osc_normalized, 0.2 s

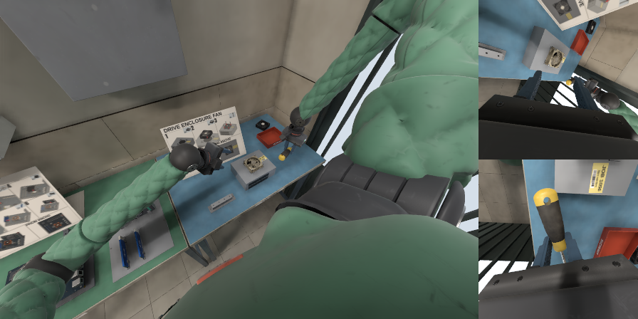R 414 -617 160, 0 0 -100, 98 17 0, 27. L 492 -266 270, 14 -71 -69, 16 -67 73, 63. Base. Head -38 50. Camera 122 -54 778, 50 -39 -77, -62 -79 0

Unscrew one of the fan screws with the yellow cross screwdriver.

[0.018, 0.083, 0.078, 0.000, 0.000, 0.000, 1.00, -0.060, -0.088, -0.021, -0.150, -0.023, 0.000, -0.14, 0.000, 0.000, 0.000, 0.000, 0.000]
